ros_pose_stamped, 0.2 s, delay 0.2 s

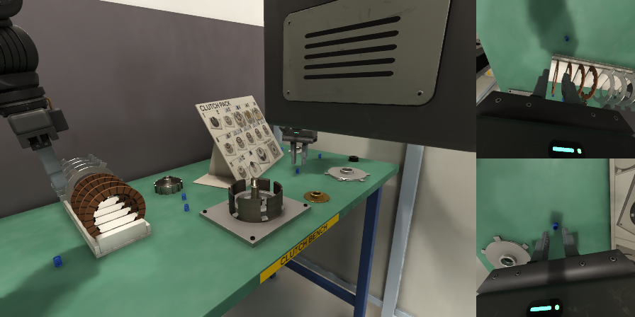R 476 -345 47, 0 0 -100, 97 26 0, 26. L 468 349 179, 0 -15 -99, 100 2 0, 26. Base. Camera -60 368 328, 74 -60 -29, -64 -77 -4
right_pose: {position: {x: 0.4763, y: -0.3448, z: 0.0469}, orientation: {x: 0.610, y: 0.792, z: 0.000, w: 0.001}}
right_gripper: {position: 0.0261}
left_pose: {position: {x: 0.4679, y: 0.3487, z: 0.1791}, orientation: {x: 0.699, y: 0.711, z: -0.053, w: 0.055}}
left_gripper: {position: 0.0264}
base: {forward: 0.0000, left: 0.0000, turn_left: 0.000}

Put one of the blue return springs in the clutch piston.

right_pose: {position: {x: 0.4766, y: -0.3451, z: 0.0466}, orientation: {x: 0.610, y: 0.793, z: 0.000, w: 0.000}}
left_pose: {position: {x: 0.4900, y: 0.3865, z: 0.0932}, orientation: {x: 0.683, y: 0.724, z: -0.069, w: 0.072}}
